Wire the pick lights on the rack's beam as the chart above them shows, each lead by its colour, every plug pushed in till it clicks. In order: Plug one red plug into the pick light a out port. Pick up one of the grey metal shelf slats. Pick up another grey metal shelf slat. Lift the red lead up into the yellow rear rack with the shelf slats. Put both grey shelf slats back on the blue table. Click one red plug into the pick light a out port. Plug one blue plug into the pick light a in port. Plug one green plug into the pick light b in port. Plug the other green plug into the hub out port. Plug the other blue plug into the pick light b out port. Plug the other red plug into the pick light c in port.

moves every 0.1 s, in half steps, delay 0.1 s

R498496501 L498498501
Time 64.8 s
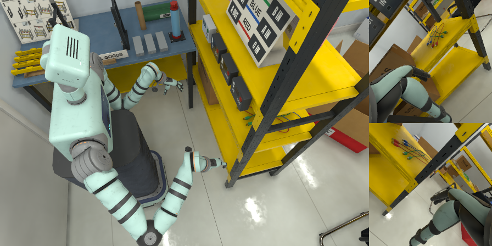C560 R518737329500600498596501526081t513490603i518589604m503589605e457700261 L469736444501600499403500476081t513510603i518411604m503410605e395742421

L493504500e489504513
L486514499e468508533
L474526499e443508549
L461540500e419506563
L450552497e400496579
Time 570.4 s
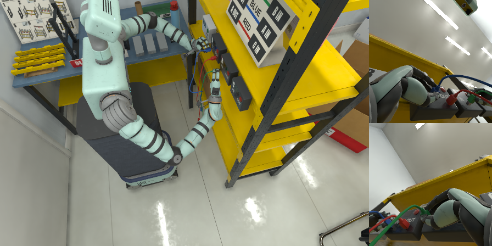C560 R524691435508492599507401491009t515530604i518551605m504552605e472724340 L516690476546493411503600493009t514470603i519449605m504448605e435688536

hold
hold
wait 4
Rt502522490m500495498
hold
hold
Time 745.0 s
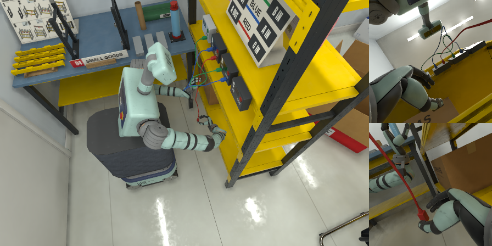C560 R507833452411537528530500595030t513519604i517561605m503562605e513765374 L509768489588454487548587510034t513484604i518438605m504438605e412798502

R492496502t500501500i500499500m500500501
Rt500507499i500495500m500497500
Rt500497501i500501501m500499500
hold
Rt500499501i500498500m500497500
R498496497t500502500m500499500
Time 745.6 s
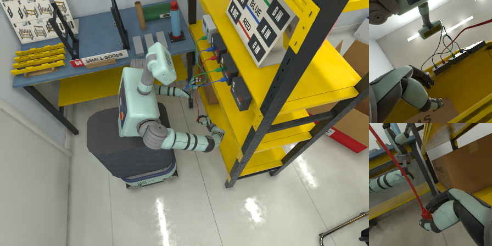C560 R505833453411537528530500595025t513521604i517558606m503559605e513765373 L509767489588454487548587510034t513484604i518438605m504438605e412798502

R498494497t500509498i500493498m500497499
Rt500502500i500499500m500499500
Rt500507498i500496499m500497499
Rt500499501i500501501m500499501
Rt500502501i500497501m500496501
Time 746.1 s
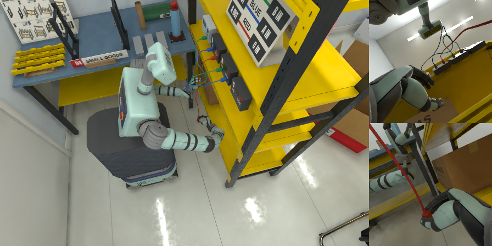C560 R505833453411537528530500595016t513526604i517554605m503556605e513765373 L509767489588454487548587510034t513484604i518438605m504438605e412798502

Rt500496501i500502501m500496501
Rm500494500
Rm500494500
Rm500494500
Rm500494500
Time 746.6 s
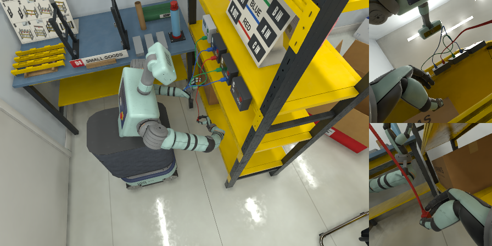C560 R505833453411537528530500595015t513524605i517555606m503549606e513765373 L509767489588454487548587510034t513484604i518438605m504438605e412798502

Rt500503499i500497499m500498499
Rt500511497i500493498m500498498
Rt501518495i500489497m500496497
Rt501519494i500489496m500493496
Rm501492496
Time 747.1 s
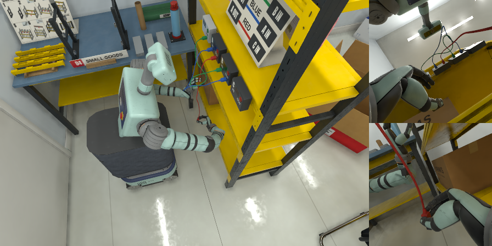C560 R505833453411537528530500595009t514527604i517550605m503547606e513765373 L509767489588454487548587510034t513484604i518438605m504438605e412798502

Ri499490496m501491495
Rt500514495i499492497m501492496
Rt500511496i500494498m500493497
hold
hold
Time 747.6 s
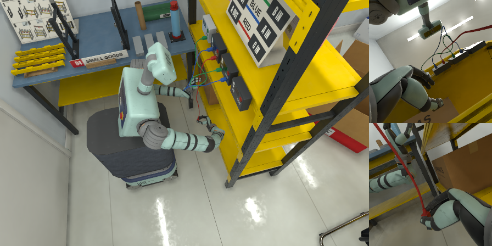C560 R505833453411537528530500595009t514527604i517550604m503547605e513765373 L509767489588454487548587510034t513484604i518438605m504438605e412798502

Rm501494497
hold
hold
R499492494502502496500
R500488488508504493500
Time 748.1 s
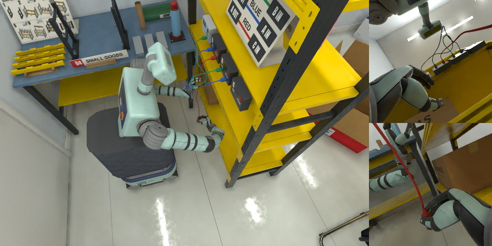C560 R505833453411537528530500595009t514527604i518550604m503547606e513765373 L509767489588454487548587510034t513484604i518438605m504438605e412798502

R502484480512506488500
R504482475514506485500
R503478470518508483500
R503476466519510482500
R501474462521510481500t499513496
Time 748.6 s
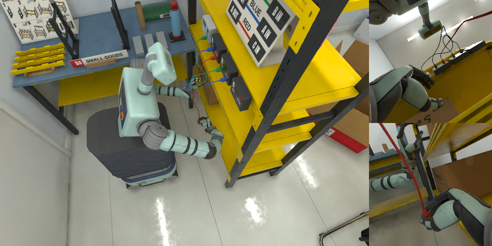C560 R507829448418544538535485593009t514527604i518550604m503547606e515764361 L509768489588454487548587510034t513484604i518438605m504438605e412798502

R501474462521510481500t499515496i499492498m500493497
R502476464521510481500t499516495i499491497m500492496
R502476464521508481500t500517494i499490496
R502476464521508481500
R501476467521510481500
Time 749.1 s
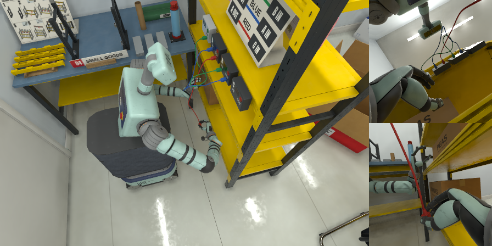C560 R509823438432550554538460584008t513527604i517549605m502547606e510764343 L509767489588454487548587510034t513484604i518438605m504438605e412798502

R502478464520510479500
R502478464520510479500
R502480468520508483500
R500482472517506485500
R500486479512506488500
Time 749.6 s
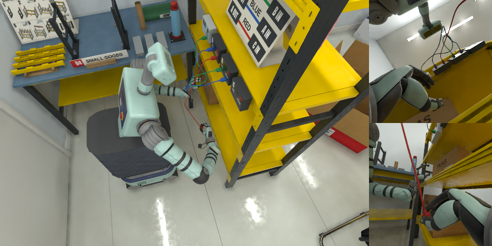C560 R511817429448550569535438571008t513527604i517549604m502547606e503766330 L509767489588454487548587510034t513484604i518438605m504438605e412798502

R502490487509504492500t499511497i500494498m502493497
R500494493
hold
Rt499512496m500494497
R498496501
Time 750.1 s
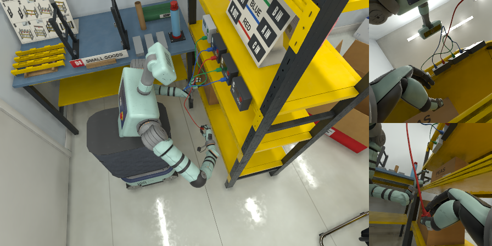C560 R511815426453548574533431565009t513526605i518549604m504547606e500767327 L509767489588454487548587510034t513484604i518438605m504438605e412798502

hold
hold
hold
R498498501
hold
R498496501
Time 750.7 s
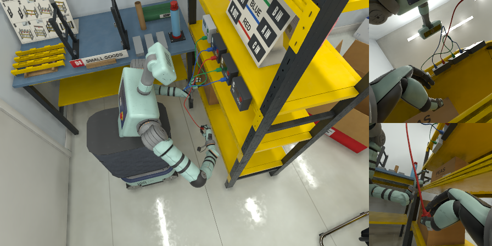C560 R511815426453548574533432565009t513527604i518549604m503547606e500767327 L509767489588454487548587510034t513484604i518438605m504438605e412798502

R498496501
hold
R498492501 L498492501
R497482499e499488503 L498482501e504490495
R499470498501500497500e492476507 L497470499501500497500e506476490
R499458498e486464513 L496460498e506458490
R498452501e486456515 L497452499e506450490
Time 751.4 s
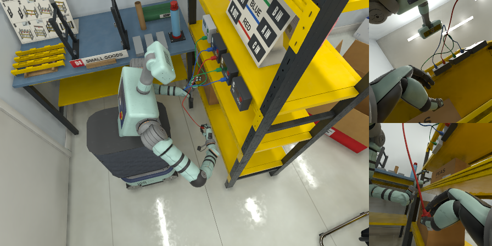C560 R511812426453548574532431565009t513527604i518549604m503547606e499764326 L509764489587453487549587510034t513484604i518438605m504438605e412795501

R498446501e485452514 L498446501e504446491
R498448501e484452512 L498448501e503446494
R498452501e486456515 L497454499e505448493
R499458498e487458517 L498458501500500500500e505450493
R498458501e487458517 L500458500e506450494
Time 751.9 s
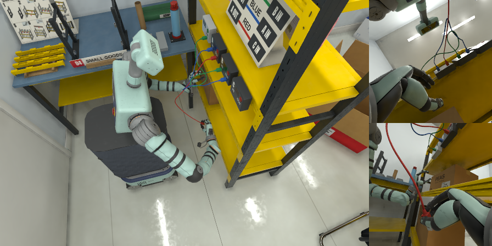C560 R511798426453548574532431565009t513527604i518549604m503547606e495750329 L509750489587452487549587510034t513484604i518438605m504438605e412781499

R498458501e487458517 L499458498e506450494
R497460499e487460517 L497460499e506450494
R497460499e487460517 L498460501e506450494
R498458501e487458517 L500458500e506450494
R498460501e488460519 L500460500e506450494
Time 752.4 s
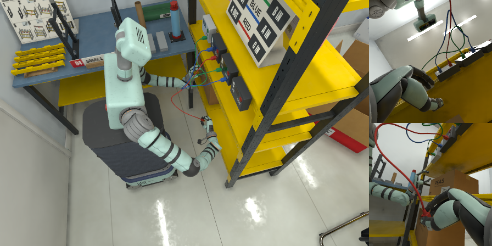C560 R511787426453548574532431565009t513527604i518549604m503547606e491739333 L509739489587452487549586510034t513484604i518438605m504438605e413767497

R497462499e487462517 L497462499e505450493
R497462499e487462517 L497462499e505452493
R499458498e487460517 L498460501e504452495
R497460499e488460519 L500460500e504452495
R497462499e488462519 L500462500501500502500e506452494
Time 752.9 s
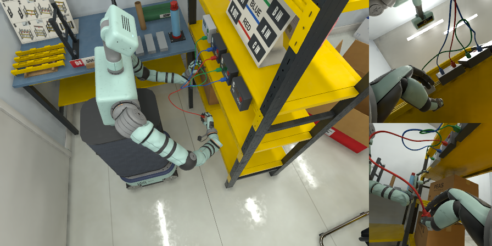C560 R511776426453548574532431565009t513527604i518549604m503547606e487727337 L509728489587452487549586510034t513484604i518438605m504438605e414753496

R498462501e486464520 L498462501e504452495
R498464501e487464521 L498464501e506452494
R497470499498500501500e486468527 L499470498498500501500e509452492
R497480499e487478526 L499480498e508462493
hold
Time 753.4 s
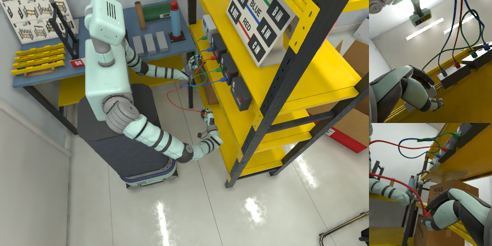C560 R511767426453548574532431565009t513527604i518549604m503547606e483717342 L509719489587453487549587510034t513484604i518438605m504438605e415740494

L500498500501500502500
hold
R500494500
hold
hold
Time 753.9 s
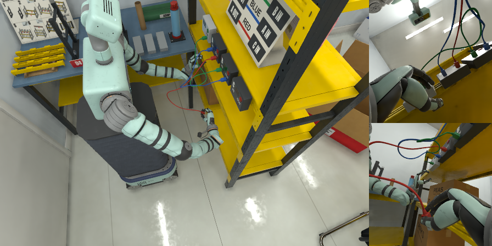C560 R511767426453548574532432565009t513527604i518549604m503547606e482716343 L510719489588454487548587510034t513484604i518438605m504438605e415738494

R499488494503502498500
R502480487507504496500 L498496501
R505468481511506491500
R505458474514506487500
R507446468516508484500t500513496m501493497
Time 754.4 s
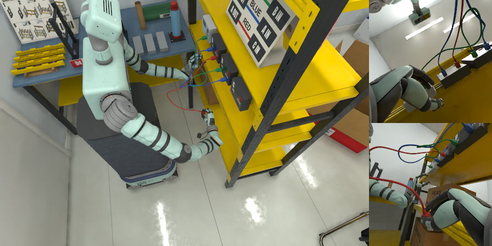C560 R512763424457546577532427561009t513527604i518549604m503547606e482715339 L510719489588454487548587510034t513484604i518438605m504438605e415738494

R508438465519510482500t501515495i499492497m501492496
R509436464521510481500t501517494i499491497
R510434466521510481500
R511434468521510481500
R512432470521512481500t501517494
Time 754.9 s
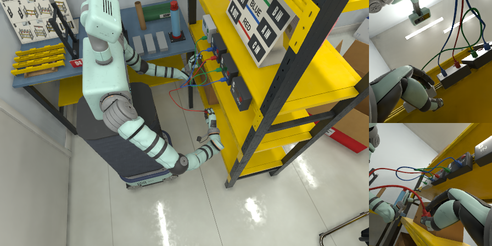C560 R516747415472539588522414545008t513527604i517549605m503547606e478712326 L509719489588454487548587510034t513484604i518438605m504438605e415738494

R510432473521512481500
R506434475521510481500
R508432474521510481500
R508432474521510481500
R510430473521510481500
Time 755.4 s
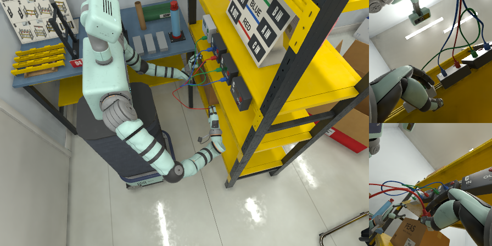C560 R520728407489525596509404526008t513527604i517549605m503547606e474709317 L509719489588454487548587510034t513484604i518438605m504438605e415738494

R510430473521512481500
R509428476521512481500
R508428479521510481500
R511428482521510481500
R511430487521512481500
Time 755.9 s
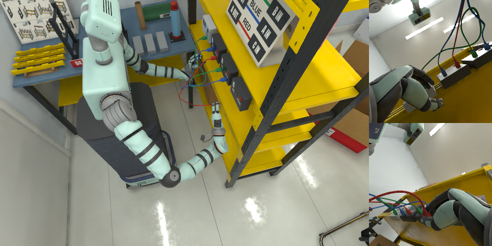C560 R523708400502507600492401507008t513527604i517549605m503547606e471707312 L509719489588454487548587510034t513484604i518438605m504438605e415738494

R512436493517510485500
R518442499511506491500
R517454502508504493500t500512496i500494498m501493497
R511468503506502494500t500511497
R505482501m500494497
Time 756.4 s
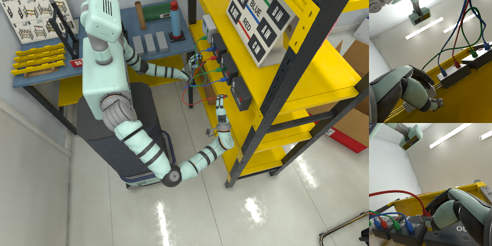C560 R528691398510493599479402495008t513527604i517549605m504547606e473706313 L510719489588454487548587510034t513484604i518438605m504438605e415738494

hold
Rt500512496
Ri499495498
R497496502
hold
